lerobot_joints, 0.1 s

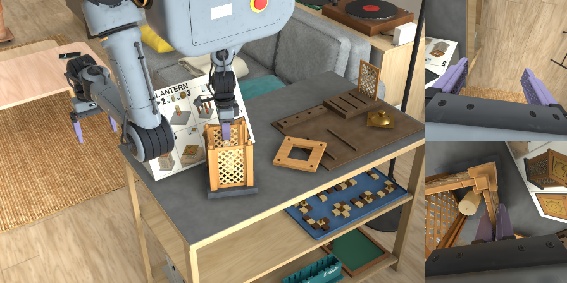R joints 55 27 -122 97 -43 -36 -94, 245 -141 976, 0 0 -100, 92 -38 0, 10. L joints -27 -2 6 127 4 -100 -10, 275 280 1131, 0 0 -100, 0 100 0, 94. Torso joints 783. Base. Camera -991 533 1966, 72 -36 -59, -48 -87 -5
{"right_j1.pos": 55.0, "right_j2.pos": 27.3, "right_j3.pos": -122.3, "right_j4.pos": 97.5, "right_j5.pos": -43.1, "right_j6.pos": -36.4, "right_j7.pos": -93.9, "right_grip.pos": 10, "left_j1.pos": -26.6, "left_j2.pos": -2.1, "left_j3.pos": 5.7, "left_j4.pos": 126.5, "left_j5.pos": 3.9, "left_j6.pos": -99.9, "left_j7.pos": -9.9, "left_grip.pos": 100, "t1.pos": 783.1, "forward.pos": 0.0, "left.pos": 0.0, "turn_left.pos": 0.0}

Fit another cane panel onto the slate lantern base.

{"right_j1.pos": 55.0, "right_j2.pos": 27.3, "right_j3.pos": -122.3, "right_j4.pos": 97.5, "right_j5.pos": -43.1, "right_j6.pos": -36.4, "right_j7.pos": -93.9, "right_grip.pos": 28, "left_j1.pos": -26.6, "left_j2.pos": -2.1, "left_j3.pos": 5.7, "left_j4.pos": 126.5, "left_j5.pos": 3.9, "left_j6.pos": -99.9, "left_j7.pos": -9.9, "left_grip.pos": 100, "t1.pos": 783.1, "forward.pos": 0.1, "left.pos": 0.0, "turn_left.pos": 0.0}
